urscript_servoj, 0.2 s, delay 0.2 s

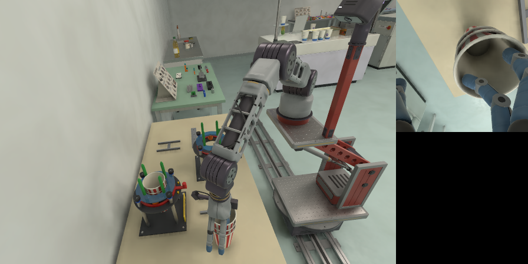R joints -48 57 70 -1 52 159, 708 521 197, 2 0 -100, -35 -94 -1, 126, tips 18 -89 139, 18 60 149, -18 7 145, -18 -87 140. Torso joints 501. Base. Camera 742 892 830, 1 -83 -56, -99 6 -11
servoj([-0.8343, 0.9897, 1.2214, -0.0154, 0.9153, 2.7682])
rq_move(0)
set_thumb([0.018, -0.089, 0.139])
set_index([0.018, 0.060, 0.149])
set_middle([-0.018, 0.007, 0.145])
set_ring([-0.018, -0.087, 0.140])
set_torso([0.501])
set_base([0.000, 0.000, 0.0000])

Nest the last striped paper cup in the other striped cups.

servoj([-0.8347, 0.9882, 1.2254, -0.0158, 0.9133, 2.7687])
set_index([0.018, 0.076, 0.144])
set_middle([-0.018, -0.007, 0.138])
set_ring([-0.018, -0.088, 0.140])
set_base([0.000, 0.000, 0.0003])
